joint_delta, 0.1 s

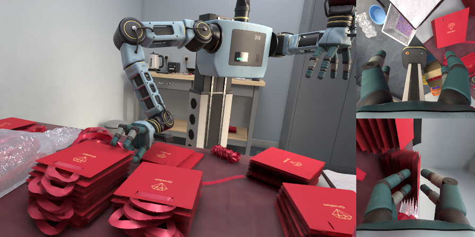R joints 27 90 -92 109 -32 -86 150, 340 -611 825, 62 -78 -11, 7 -8 99, 19, tips 19 -18 131, 19 18 131, -19 18 131, -19 -18 131. L joints 93 8 -73 77 -91 107 -21, 475 -14 1038, 0 0 -100, 0 -100 0, 112, tips 19 66 131, 19 -66 131, -19 -66 131, -19 66 131. Torso joints 658. Camera 893 -769 1057, -84 48 -25, 48 87 6

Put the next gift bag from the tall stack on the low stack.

R501500501498500502500493t500504500i500496500m500496500r500504500
